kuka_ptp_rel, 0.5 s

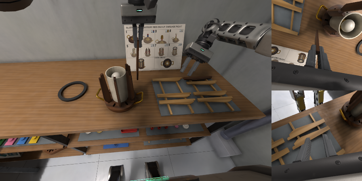R joints 99 43 -110 53 -41 108 27, 467 -288 152, -47 49 -74, 36 87 34, 31. L joints 124 -12 -124 42 -39 92 47, 508 -49 276, 0 0 -100, -4 100 0, 7. Torso joints 415. Base. Head -5 48. Camera 119 -7 426, 67 -6 -74, -9 -100 0

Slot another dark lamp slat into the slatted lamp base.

R: PTP_REL {A1 -0.16, A2 -5.32, A3 0.56, A4 -8.23, A5 -8.86, A6 4.37, A7 -22.51}
L: PTP_REL {A1 -4.08, A2 5.13, A3 -1.98, A4 -5.13, A5 -3.32, A6 1.65, A7 -8.89}
L: GRIP(0.3)
